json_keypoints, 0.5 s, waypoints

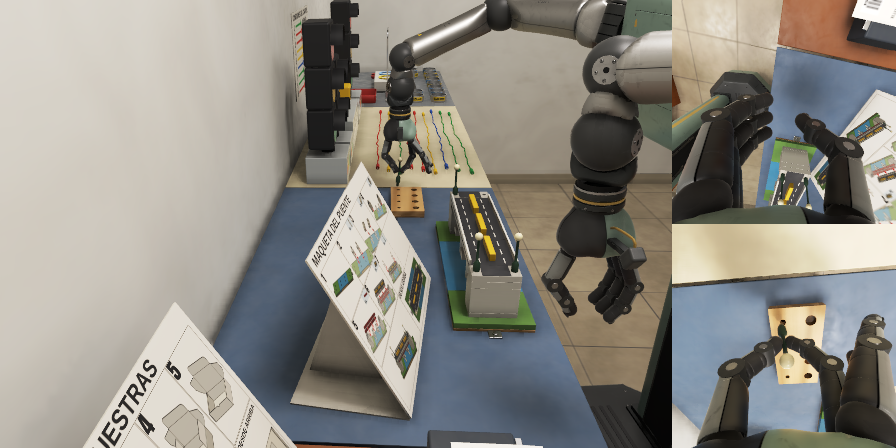R 530 -506 89, 0 0 -100, -99 11 0, 0, tips 0 -10 145, 23 90 139, 0 8 147, -23 84 142. L 391 391 203, -6 0 -100, 100 0 -6, 25, tips 0 22 145, 23 -21 147, 0 -21 147, -23 -21 147. Base. Camera 735 1024 636, -1 -90 -43, -100 3 -3
{"right": {"points": [530.2, -505.7, 208.8, 540.4, -506.8, 88.8, 520.1, -504.6, 88.8], "thumb": [0.0, -9.9, 145.0], "index": [23.0, 90.2, 139.2], "middle": [0.0, 8.2, 147.0], "ring": [-23.0, 83.5, 141.8]}, "left": {"points": [398.5, 390.5, 322.7, 413.7, 390.4, 201.5, 368.4, 390.6, 204.3], "thumb": [0.0, 22.4, 144.5], "index": [23.0, -21.1, 146.5], "middle": [0.0, -20.7, 147.0], "ring": [-23.0, -20.8, 146.8]}, "base": [0.0, 0.0, 0.000]}

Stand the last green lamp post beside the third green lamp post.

{"right": {"points": [523.4, -497.8, 272.1, 532.8, -499.0, 152.1, 512.9, -496.5, 152.2], "thumb": [0.0, -4.5, 142.7], "index": [23.0, 92.4, 138.1], "middle": [0.0, -0.3, 143.6], "ring": [-23.0, 83.6, 141.7]}, "left": {"points": [398.4, 390.5, 322.7, 413.8, 390.5, 201.5, 368.0, 390.6, 204.4], "thumb": [0.0, 23.1, 144.6], "index": [23.0, -21.1, 147.1], "middle": [0.0, -21.2, 147.1], "ring": [-23.0, -21.2, 146.9]}, "base": [-0.1, 0.1, 0.001]}
